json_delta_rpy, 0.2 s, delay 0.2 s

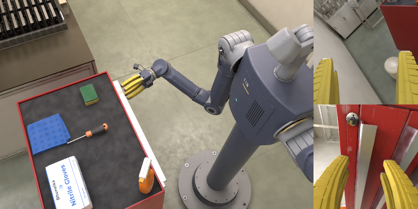R 477 -429 913, 96 26 -11, -11 -3 -99, 64. L 258 581 1205, 89 -24 -39, -41 -80 -43, 110. Camera 630 376 2095, -20 -49 -85, -93 36 1

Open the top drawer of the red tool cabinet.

{"right": {"position": {"x": 6.6, "y": 1.0, "z": 0.2}, "grip": 0.58}}
